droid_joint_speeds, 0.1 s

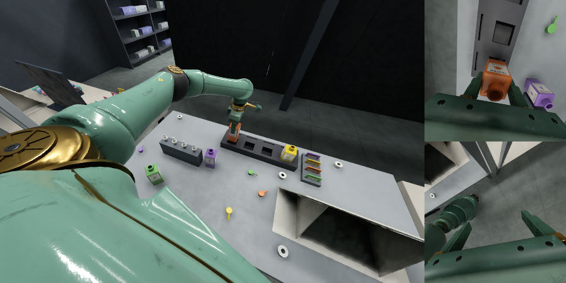R joints 109 13 67 106 23 131 8, 200 -584 439, 0 0 -100, 0 -100 0, 110. L joints 88 30 -108 55 122 -83 -27, 588 295 139, 0 1 -100, -97 -26 0, 50. Torso joints 402. Base. Head 39 49. Camera 106 49 636, 51 42 -75, 63 -77 0

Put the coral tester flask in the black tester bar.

[0.00, 0.00, 0.00, 0.00, 0.00, 0.00, 0.00, 0.00, -0.16, -0.08, 0.03, -0.15, -0.08, 0.12, -0.09, 0.64, 0.000, 0.000, 0.000, 0.00, 0.00, 0.00]
